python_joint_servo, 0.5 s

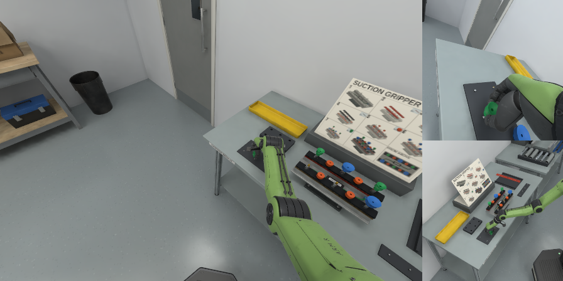R joints 39 -3 47 -49 -4, 691 -121 900, 0 0 -100, 100 8 0, 19, tips 15 30 124, 24 64 125, 7 64 125, -10 42 56. Torso joints 844. Base. Camera 128 13 1597, 66 11 -74, 17 -99 0
arm.servo_j([0.683, -0.046, 0.825, -0.861, -0.068])
arm.gripper.move(0.019)
arm.move_thumb(0.015, 0.030, 0.124)
arm.move_index(0.024, 0.064, 0.125)
arm.move_middle(0.007, 0.064, 0.125)
arm.move_ring(-0.010, 0.042, 0.056)
torso.move(0.844)
base.move(0.000, 0.000, 0.000)

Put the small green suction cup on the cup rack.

arm.servo_j([0.685, -0.045, 0.771, -0.809, -0.068])
arm.gripper.move(0.004)
arm.move_thumb(0.019, 0.063, 0.109)
arm.move_index(0.021, 0.048, 0.119)
arm.move_middle(0.006, 0.048, 0.118)
